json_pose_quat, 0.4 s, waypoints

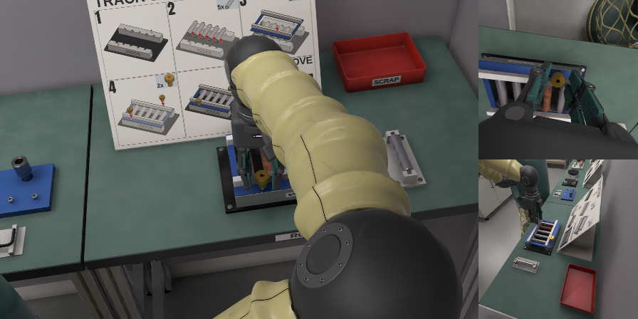R 619 -27 934, -1 0 -100, -75 66 0, 35. Camera 219 -543 1700, 38 55 -74, 77 -63 -7
{"arm": {"position": [0.619, -0.027, 0.934], "rotation": [0.004, 0.414, -0.910, 0.000], "gripper": 0.035}}

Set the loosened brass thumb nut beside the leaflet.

{"arm": {"position": [0.619, -0.027, 0.935], "gripper": 0.000}}
